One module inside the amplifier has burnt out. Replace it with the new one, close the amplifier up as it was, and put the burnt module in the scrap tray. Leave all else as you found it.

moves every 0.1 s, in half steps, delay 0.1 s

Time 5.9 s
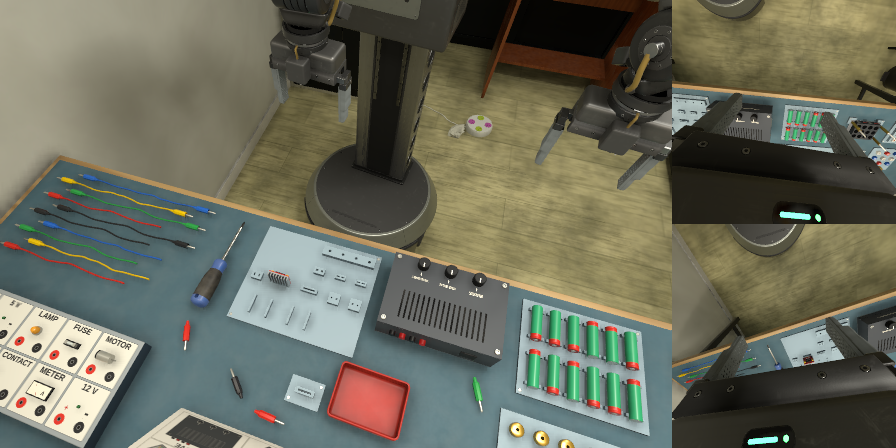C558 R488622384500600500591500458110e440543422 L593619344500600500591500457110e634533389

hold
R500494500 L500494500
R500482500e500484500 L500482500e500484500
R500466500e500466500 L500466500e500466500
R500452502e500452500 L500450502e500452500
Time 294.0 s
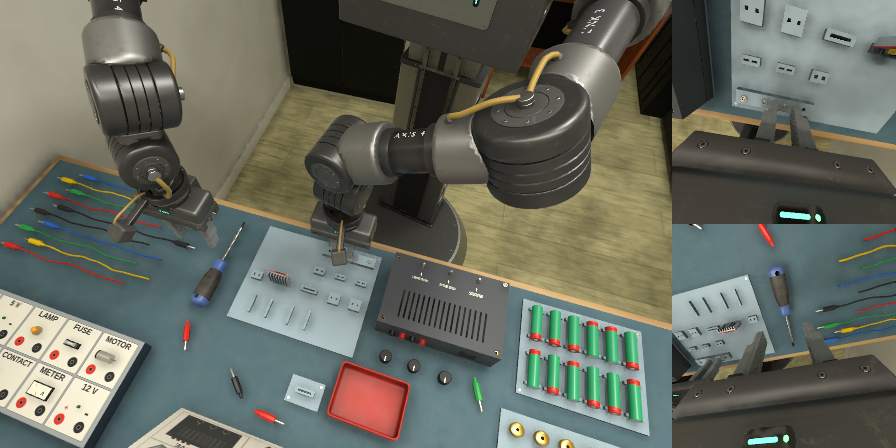C558 R438646331500600500405500531052e429550387 L502674338500600500405500532019e548571316

L502434502
L506440499
L521454490
L538470486
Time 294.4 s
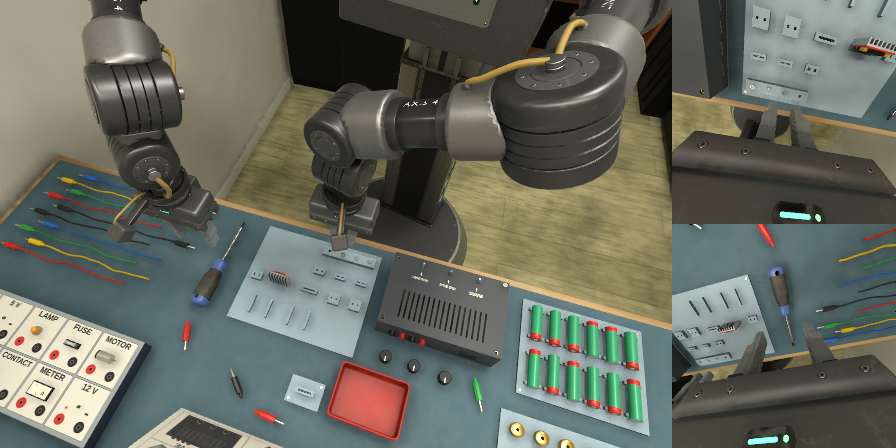C558 R438646331500600500405500531052e429550387 L502662338500600500405500532019e550562314

L554482482
L565490482
L569494480
L567498482
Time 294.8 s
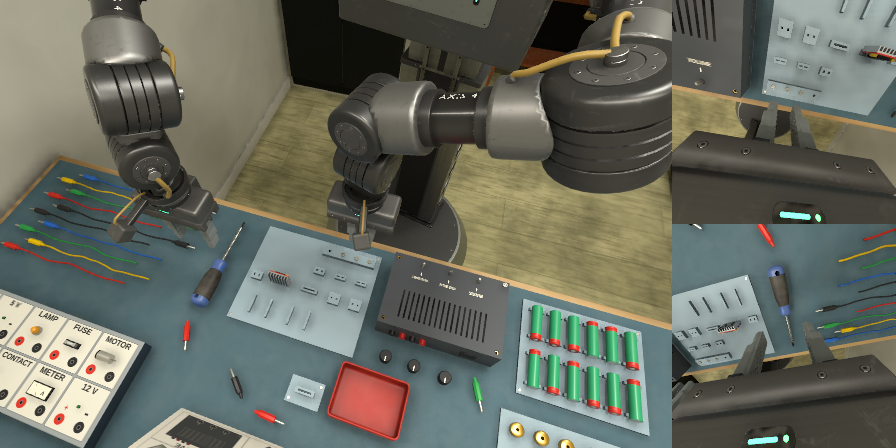C558 R438646331500600500405500531052e429550387 L511656335500600500405500532019e559558309

L565500482
L565502482e557492481
L565502482
L567500482
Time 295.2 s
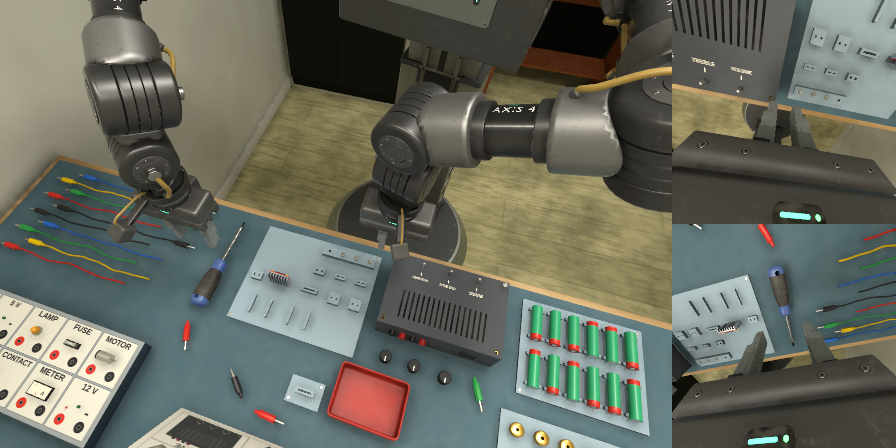C558 R438646331500600500405500531052e429550387 L524656331500600500405500532019e570557304

L567498480
L565498478
L565498480
L567498480
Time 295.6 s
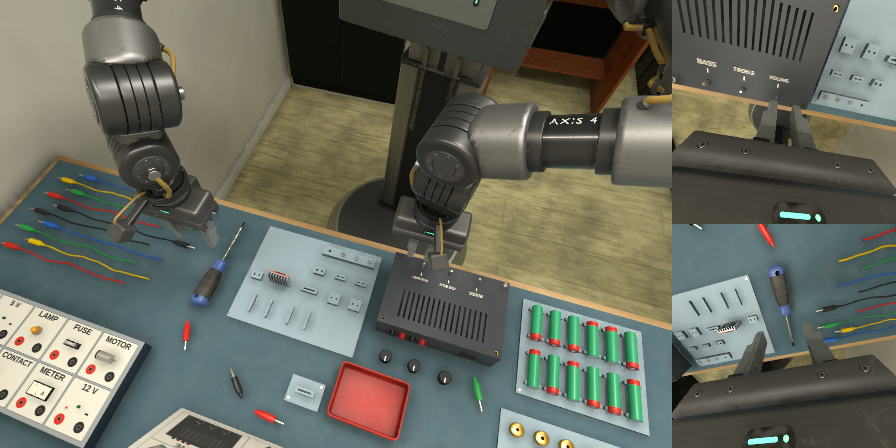C558 R438646331500600500405500531052e429550387 L537656327500600500405500532019e583557301

L567500482
L569498480e571492496
L569498480
L569498480
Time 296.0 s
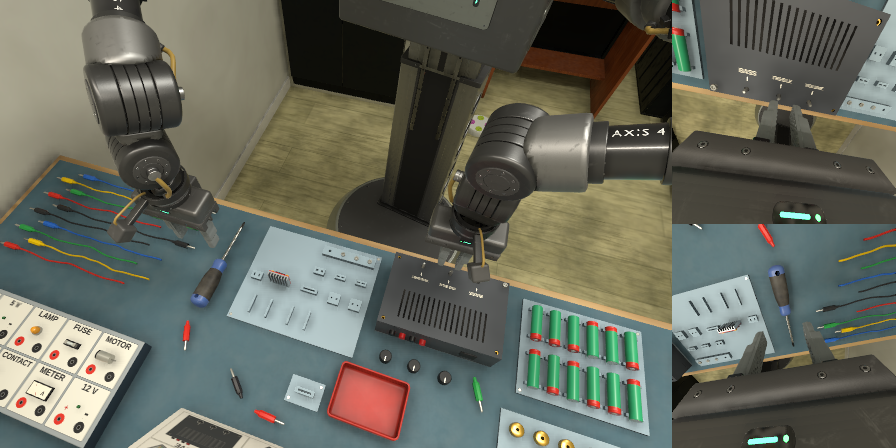C558 R438646331500600500405500531052e429550387 L550656323500600500405500532019e598556299

L567500480
L567500480
L565500482
L562500483
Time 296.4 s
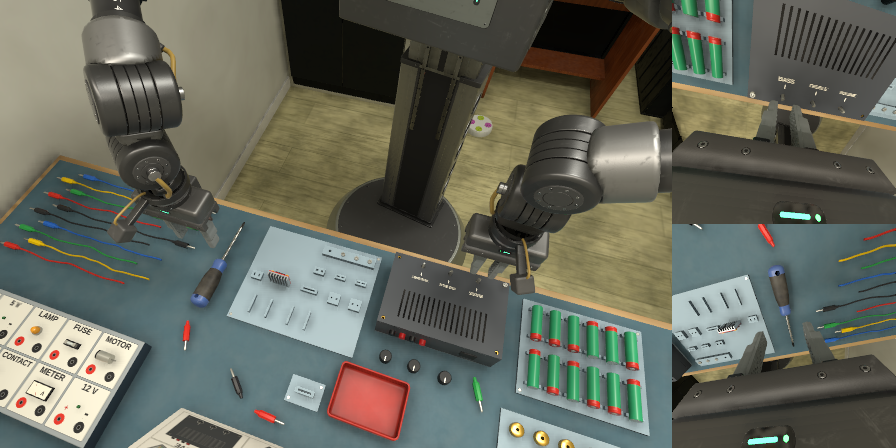C558 R438646331500600500405500531052e429550387 L564655318500600500405500532019e613556299

L546510489
L531522494
L514528498
L504526497
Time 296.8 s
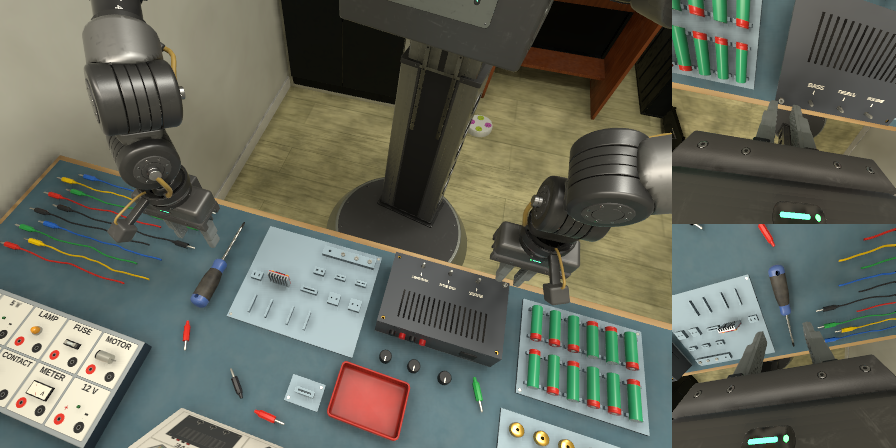C558 R438646331500600500405500531052e429550387 L573657316500600500405500532019e624558301

hold
L498506500
hold
hold
